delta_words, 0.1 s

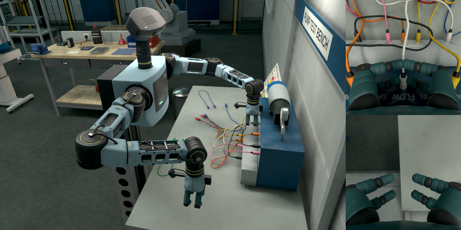R 33 733 661, 0 100 0, 27 0 96, 29, tips 19 -22 109, 19 23 109, -19 23 109, -19 -23 109. L 360 773 1185, 1 100 0, 27 0 96, 0, tips 19 4 108, 19 -5 107, -19 -12 108, -19 12 108. Base. Camera 917, -3 50 87, 100 6 0

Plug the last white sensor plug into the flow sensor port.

R right 0 open 1t500500499i500500500m500500500r500500500 L right 1 tipaway 0t500490490i500516484m500518484r500482483 B500500500
